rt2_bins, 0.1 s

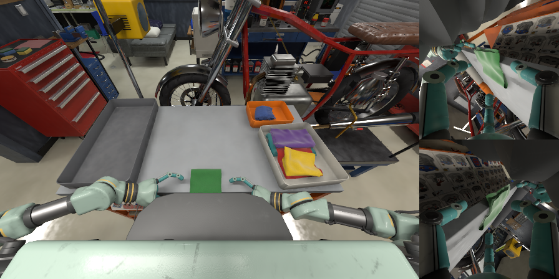R 272 -93 902, 29 84 -47, 15 44 88, 88, tips 0 -52 147, 45 26 147, -45 26 147. L 270 121 938, 18 -82 -55, -12 53 -84, 87, tips 0 52 147, 45 -26 147, -45 -26 147. Base. Head 0 52. Camera 98 0 1491, 61 0 -79, 0 -100 0

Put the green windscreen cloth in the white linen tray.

0 128 131 127 128 128 128 97 128 128 128 128 128 128 128 128 128 128 123 120 125 128 134 98 128 128 128 128 128 128 128 128 128 128 128 128 128 128
